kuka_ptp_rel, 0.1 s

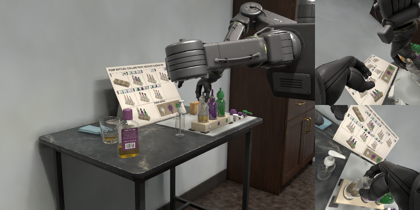R joints 116 4 -122 116 71 -76 134, 442 11 142, 1 0 -100, 94 -34 1, 26, tips 13 19 104, 20 58 105, 5 58 105, -8 36 48, -18 35 43. L joints 79 77 -93 134 8 -17 74, 474 138 222, 48 -43 -77, -57 51 -64, 14, tips 13 -26 105, 17 -53 105, 4 -53 106, -11 -53 102, -23 -55 92. Torso joints 653. Base. Camera -310 1153 397, 65 -73 -20, -75 -66 -1

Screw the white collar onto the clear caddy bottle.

R: PTP_REL {A1 0.08, A2 0.04, A3 0.07, A4 0.05, A5 0.09, A6 -0.03, A7 -0.04}
R: GRIP(9.9)
R: SET_middle({middle_x 0.0, middle_y -1.1, middle_z -1.0})
